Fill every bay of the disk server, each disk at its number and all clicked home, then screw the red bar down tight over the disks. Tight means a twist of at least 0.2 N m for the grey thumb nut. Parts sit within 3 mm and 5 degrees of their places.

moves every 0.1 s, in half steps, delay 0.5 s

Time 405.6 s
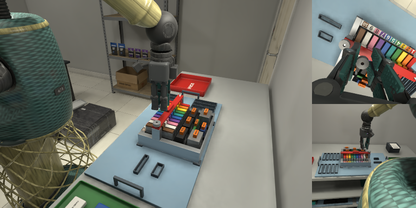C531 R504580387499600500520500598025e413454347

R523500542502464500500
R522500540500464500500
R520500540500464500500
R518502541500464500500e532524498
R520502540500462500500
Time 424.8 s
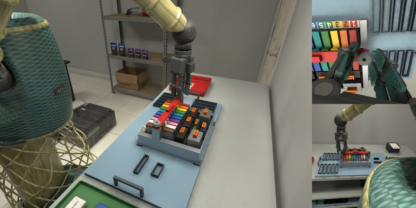C531 R524590425499600499570501572036e438464377

Re525554434
Re516538457
hold
hold
hold
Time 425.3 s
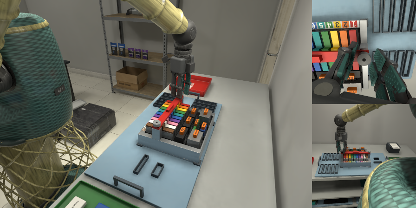C531 R524590425500600499570501572036e444475357

hold
R500500500500498500500
R500500500500476500500
R500500500500452500500
R500500500500442500500
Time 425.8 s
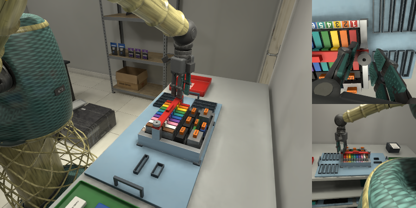C531 R524590426500600499570501572036e447482348

R500500500500440500500
R498500500500440502500
R499500502500440502500
R500500500500440500500
R500498502500440500500
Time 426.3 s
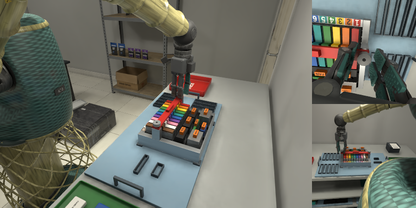C531 R524590425500600499551501586035e448485345

R499500502500440500500
R500500500500440500500
R500500500500440500500
R500500500500440500500
R500500500500440500500
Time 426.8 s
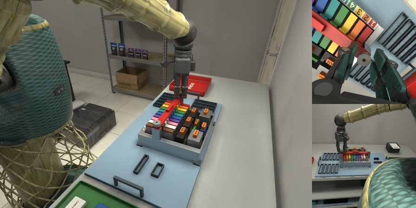C531 R524590425499600499500501600036e450490341

R500500500500440500500
R500500500500440500500
R500500500500440502500
R500500500500440500500
R500500502500440500500
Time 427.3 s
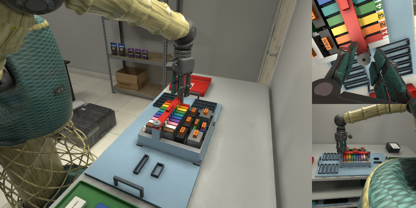C531 R524590425500600499441501581036e452496337

R498500500500440500500
R500500500500440500500
R500500500500440500500
R499500502500440500500
R499500502500440500500
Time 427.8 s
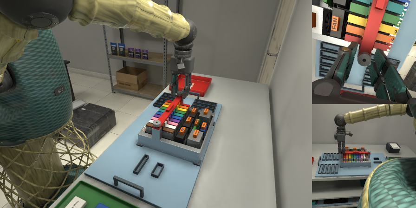C531 R524590425500600499409500540036e453500334

R500500500498440500500
R500500500498440500500
R500500502500438500500
R499500502500442502500
R498500500500464502500
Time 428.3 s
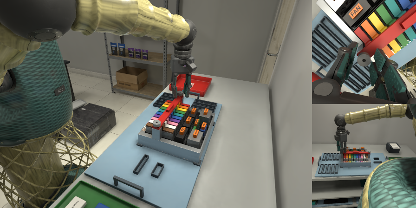C531 R524590425500600499401500484036e454504332

hold
hold
hold
hold
hold
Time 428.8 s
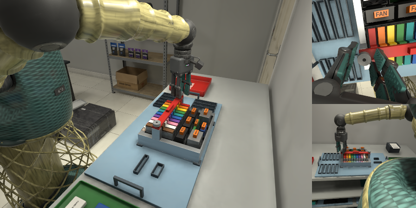C531 R524590426500600499426499432036e456508330

R500500500
hold
hold
R500500500500500500465
hold
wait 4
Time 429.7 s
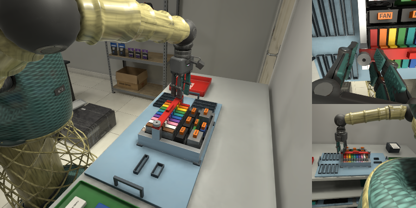C531 R524590425500600499430499429033e456508330

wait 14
R500498500500514500500
R500500500500546500500
R500500500498570499500
R500500502498578499500
R499500502500578500500
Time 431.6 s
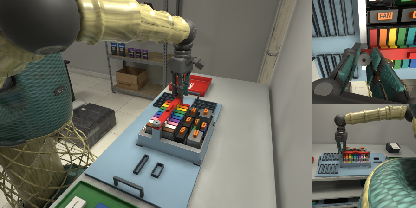C531 R524590425500600499430500429022e456508330

R499500502500578500500
R499500502500578498500
R499500502500576498500
R500498502500578500500
R500498502498578500500
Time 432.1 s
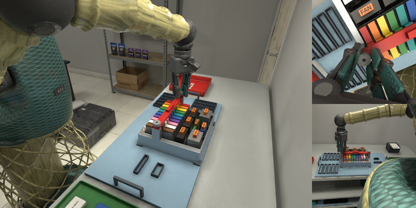C531 R524590425500600499403500474022e454502333

R500498502498578499500
R500498502500578498500
R500498502500578498500
R500498502498578500500
R500498502498578500500
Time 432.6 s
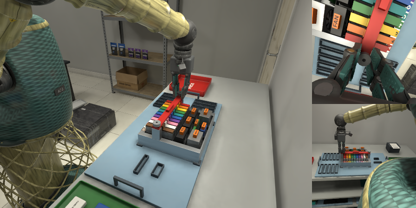C531 R524590425500600499411500546022e450491340

R499498502500576498500
R499498502498578499500
R500498502498578499500
R500498502500578498500
R500498502500578500500
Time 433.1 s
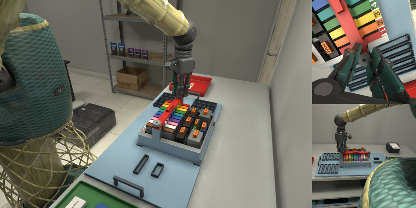C531 R524590426499600499467500594022e446480351

R500498502498578500500
R500498502498562499500
R500498502500532498500
hold
R500498500500500500500
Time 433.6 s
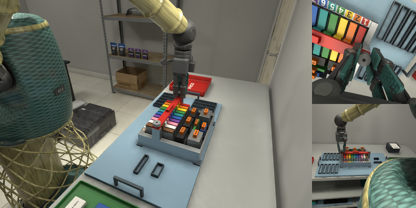C531 R524590425499600500540500592022e441470365

hold
hold
R500500500500500500514
hold
hold
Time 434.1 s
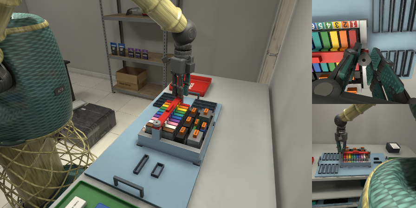C531 R524590425499600500570501571022e438465376

hold
hold
hold
hold
hold
hold
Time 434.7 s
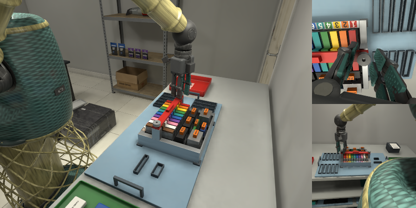C531 R524590425499600499570501571036e438465376

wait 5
R499498502500488500500
R499500502500464500500
R500500500500446500500
R500500500500440500500
R500500500500440500500
R500500500500440502500
R500500500500440502500
R500500500500438500500
R498500500500438500500
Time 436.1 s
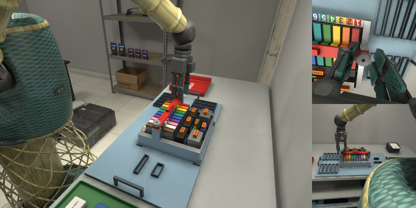C531 R524590426500600499551501586036e439467371

R498500500500440500500
R500500502500440500500
R500500500500440500500
R500500500500440500500
R500500502500440500500
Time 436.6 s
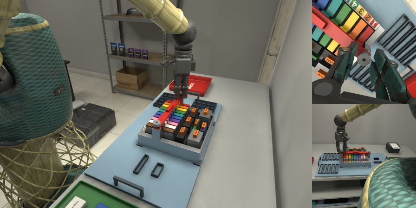C531 R524590425500600499489501599036e443473360

R500502500500440502500
R500500500500442502500
R500500500500440500500
R500498500500440500500
R499500502500440500500
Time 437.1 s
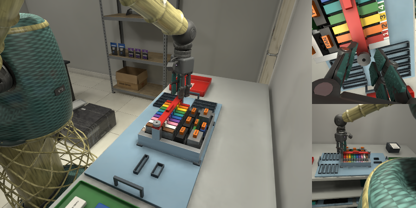C531 R524590426500600499441501581036e445478353

R500502500500440500500
R500500500500440500500
R498500500500440500500
R498500500500440500500
R500500500500442500500
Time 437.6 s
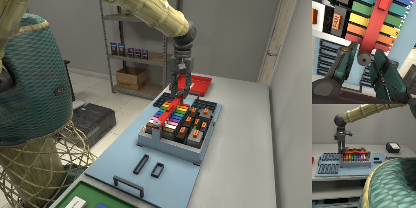C531 R524590426500600499406500535036e448485346

R500500500500440502500
R500500500500440502500
R500500502500440500500
R500500500500452500500
R500500500500474500500
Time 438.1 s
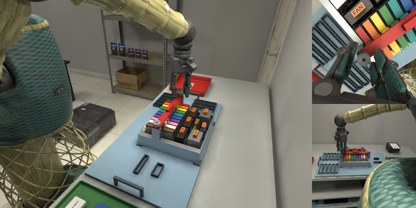C531 R524590425501600499404500472036e450492340

hold
hold
hold
hold
hold
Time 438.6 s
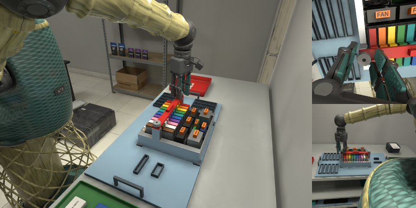C531 R524590425500600499428500431036e452496337

hold
R500498502500500500464
hold
hold
R500500500
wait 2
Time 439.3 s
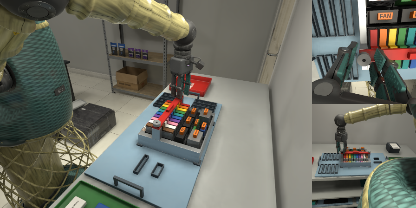C531 R524590425500600499430500429036e452496336

hold
hold
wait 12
R500500500500516500500
R500500500500546498500
R500500500500570498500
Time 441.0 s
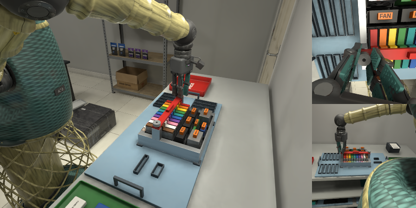C531 R524590425500600499430499429022e452496336

R500500502500578500500
R500500502500578498500
R500500502500578498500
R499500502498578499500
R499500502498578499500
R498500500500576500500
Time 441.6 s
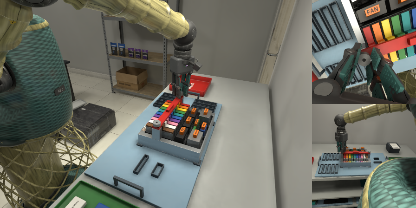C531 R524590425500600499408500460022e451492340

R498500500500576500500
R500500500498576499500
R500498502498578500500
R500498502498578500500
R500498502498578499500
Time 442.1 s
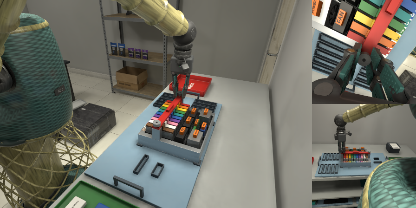C531 R524590425500600499406500534022e446481350

R500498500498578499500
R500498500498578499500
R500498500498576499500
R499498502498578499500
R499498502498578499500
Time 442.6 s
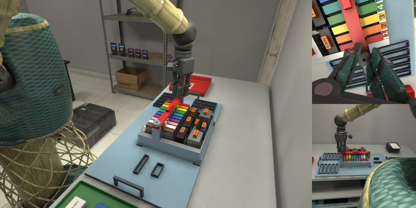C531 R524590426499600500453500588022e442471363

R499498502498578500500
R500498502498576500500
R500498500498562500500
R500498500498532500500
hold
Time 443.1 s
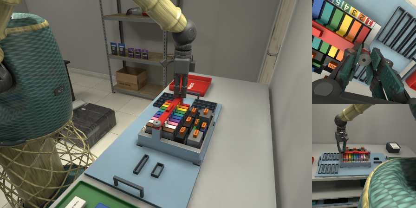C531 R524590425499600500527500596022e437464379

hold
R500500500500500500514
hold
hold
hold
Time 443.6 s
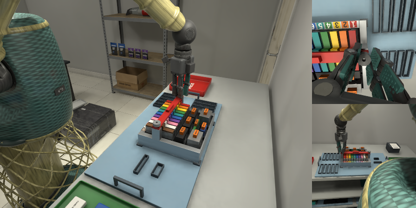C531 R524590425499600500571501571022e433461394

hold
hold
hold
hold
hold
hold
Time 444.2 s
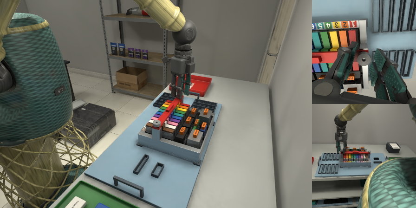C531 R524590425499600500571501571036e433461394

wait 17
Re504502483
Re513508451
Re518514432
Re521518427
Re522522424
Re522528424
Re522532424
Re523536426
Re523540428
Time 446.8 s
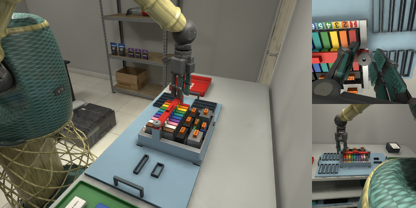C531 R524590425499600500571501571036e435462385

Re524546430
Re524550432
Re525554434
Re516536459
hold
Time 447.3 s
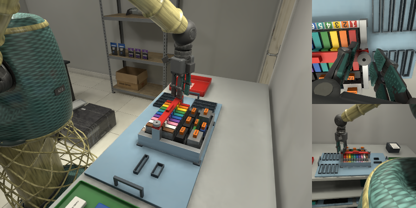C531 R524590425499600500571501571036e441470365

hold
R499500502500498500500
R500500500500476500500
R500500500500452500500
R499500502500442500500
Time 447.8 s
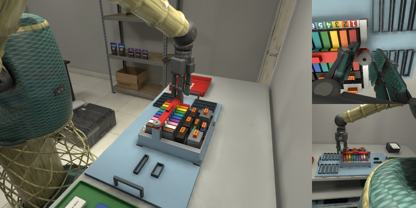C531 R524590425499600500571501571036e447482348

R498500500500440500500
R500500500500440502500
R500500500500438502500
R500502500500440500500
R500498500500440500500
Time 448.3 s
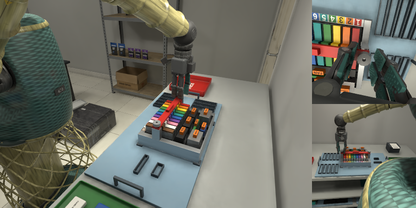C531 R524590426500600500552501586036e448484346

R498498500500440500500
R500500500500440500500
R500500502500440500500
R500500502500440500500
R500500500500440500500
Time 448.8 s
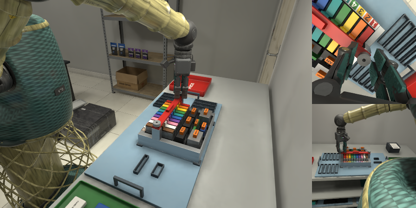C531 R524590426499600499496501600036e450490341

R500500500500440500500
R500500500500440500500
R498502500500440502500
R498500500499440502500
R500498500500440500500
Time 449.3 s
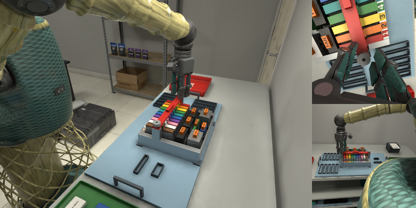C531 R524590426499600499442500581036e452495338

R500500502500440500500
R500502500500440500500
R502500500500440500500
R500498500500440500500
R499500502500440500500
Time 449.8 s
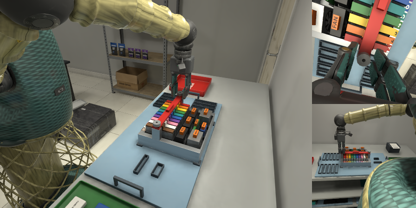C531 R524590425499600499407500536036e453500335

R500500502500440500500
R500500500500440500500
R500500500500440500500
R498500500500442500500
R498500500500464500500
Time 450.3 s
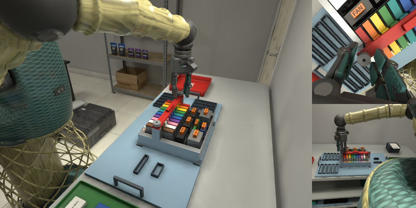C531 R524590425500600499402500479036e455504332

R500500500500486500500
hold
hold
R498500500
hold
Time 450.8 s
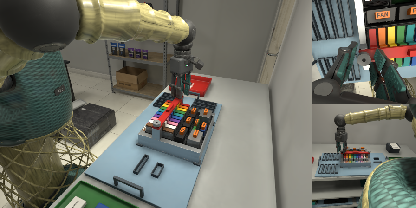C531 R524590425501600499428500431036e456508330

hold
R500500502500500500464
hold
hold
hold
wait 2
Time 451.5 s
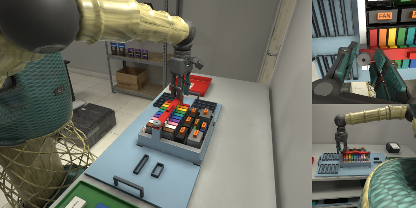C531 R524590425501600499430500429035e456508330

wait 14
R500500500500516500500
R500500500500548500500
R500500500500570500500
R498500500500576500500
R499500502500576500500
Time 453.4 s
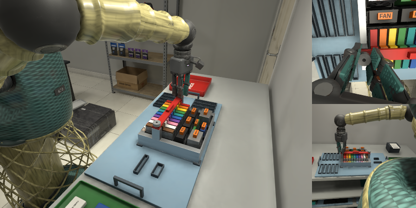C531 R524590426501600499430500429021e456508330

R499500502500578500500
R499500502500578498500
R499500502498578499500
R500498502500578500500
R500498502500576500500
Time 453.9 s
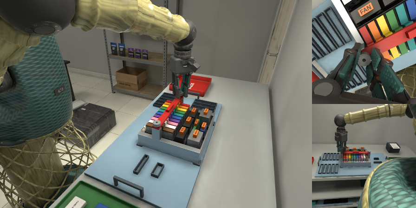C531 R524590426500600499403500475021e454502333

R500498502498578499500
R500498502498578499500
R500498502500578498500
R500498502500578498500
R500498500498578500500
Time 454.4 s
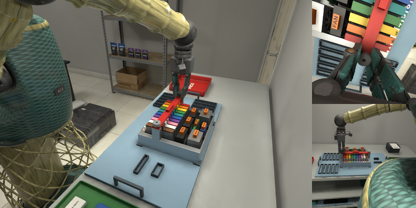C531 R524590426499600499412500547021e451491341

R500498500498576500500
R500498500498576499500
R500498502498578499500
R500498502498578499500
R500498500498578499500
